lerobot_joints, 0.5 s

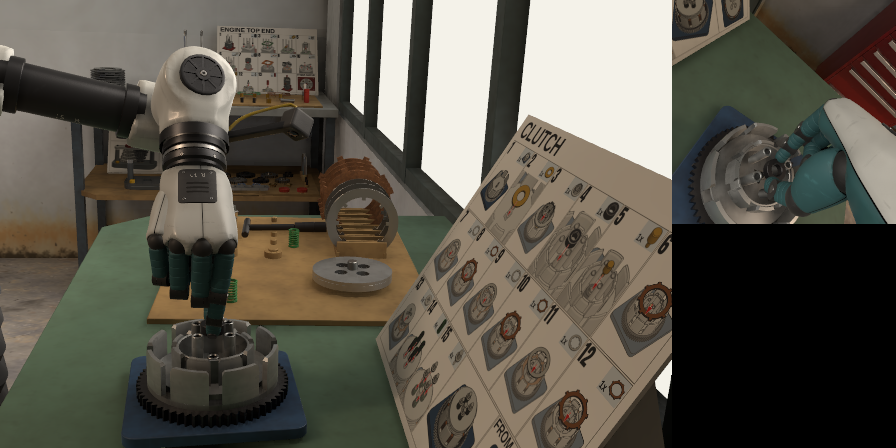R joints -7 60 78 24 -84 104, 281 -709 888, -1 -2 -100, -30 -95 2, 9, tips 15 29 124, 15 61 126, 6 44 65, -10 41 59, -21 40 53. Torso joints 406. Base. Camera 57 -1351 1175, 46 84 -28, 88 -47 4
{"j1.pos": -7.3, "j2.pos": 60.1, "j3.pos": 78.2, "j4.pos": 23.8, "j5.pos": -84.0, "j6.pos": 103.6, "grip.pos": 9, "thumb_x.pos": 15.2, "thumb_y.pos": 28.5, "thumb_z.pos": 124.5, "index_x.pos": 15.5, "index_y.pos": 60.5, "index_z.pos": 125.6, "middle_x.pos": 6.4, "middle_y.pos": 44.1, "middle_z.pos": 65.3, "ring_x.pos": -9.7, "ring_y.pos": 41.0, "ring_z.pos": 58.5, "little_x.pos": -21.5, "little_y.pos": 40.3, "little_z.pos": 53.4, "t1.pos": 406.3, "forward.pos": 0.0, "left.pos": 0.0, "turn_left.pos": 0.0}

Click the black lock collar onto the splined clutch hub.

{"j1.pos": -5.3, "j2.pos": 57.5, "j3.pos": 75.7, "j4.pos": 21.0, "j5.pos": -83.0, "j6.pos": 102.1, "grip.pos": 0, "thumb_x.pos": 15.4, "thumb_y.pos": 36.9, "thumb_z.pos": 122.6, "index_x.pos": 16.3, "index_y.pos": 53.2, "index_z.pos": 123.5, "middle_x.pos": 6.3, "middle_y.pos": 44.0, "middle_z.pos": 65.9, "ring_x.pos": -9.8, "ring_y.pos": 40.6, "ring_z.pos": 58.9, "little_x.pos": -21.2, "little_y.pos": 40.3, "little_z.pos": 53.5, "t1.pos": 406.3, "forward.pos": 0.0, "left.pos": -0.1, "turn_left.pos": 0.0}
